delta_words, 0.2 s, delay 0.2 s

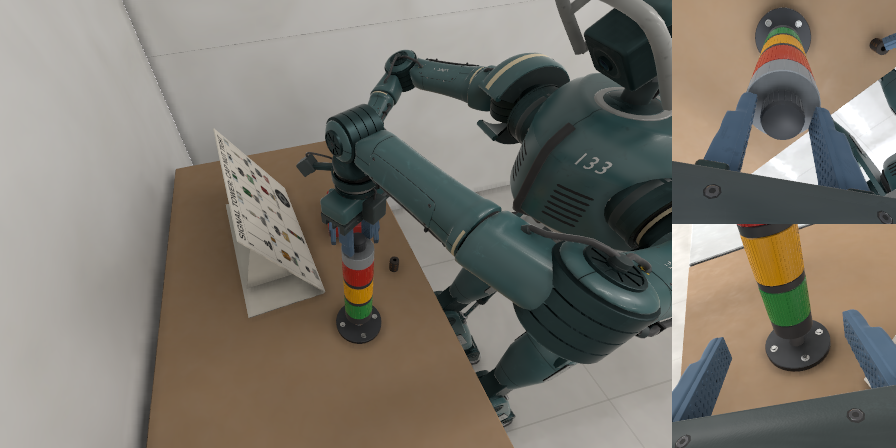R 9 607 526, 1 29 -96, -100 -1 -2, 85. L 12 463 397, 1 100 0, 68 0 74, 41. Base. Camera 757, -4 73 68, 100 5 0

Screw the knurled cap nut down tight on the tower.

R right 0 L right 0 ccw 49 B500500500
